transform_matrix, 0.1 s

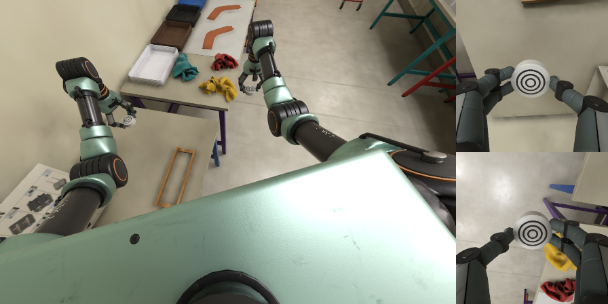R 644 -281 275, 0 0 -100, 26 97 0, 43, tips 0 -30 145, 12 30 146, -12 29 146. L 621 297 268, 0 0 -100, -82 57 0, 43, tips 0 30 145, 12 -30 146, -12 -31 146. Base. Camera 114 -16 814, 40 -11 -91, -27 -96 0
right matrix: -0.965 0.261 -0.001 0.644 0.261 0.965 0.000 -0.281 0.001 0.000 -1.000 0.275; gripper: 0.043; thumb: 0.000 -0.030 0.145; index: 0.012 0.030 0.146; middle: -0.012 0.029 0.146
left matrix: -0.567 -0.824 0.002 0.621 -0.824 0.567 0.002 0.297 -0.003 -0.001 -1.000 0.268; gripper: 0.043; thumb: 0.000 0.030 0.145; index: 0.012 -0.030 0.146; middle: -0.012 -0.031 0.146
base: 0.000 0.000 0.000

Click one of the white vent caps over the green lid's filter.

right matrix: -0.965 0.260 0.001 0.643 0.260 0.965 0.000 -0.281 -0.001 0.000 -1.000 0.296; gripper: 0.028; thumb: 0.000 -0.011 0.140; index: 0.012 0.013 0.141; middle: -0.012 0.012 0.141
left matrix: -0.567 -0.824 0.002 0.621 -0.824 0.567 0.001 0.297 -0.002 -0.001 -1.000 0.289; gripper: 0.028; thumb: 0.000 0.008 0.138; index: 0.012 -0.013 0.141; middle: -0.012 -0.013 0.141
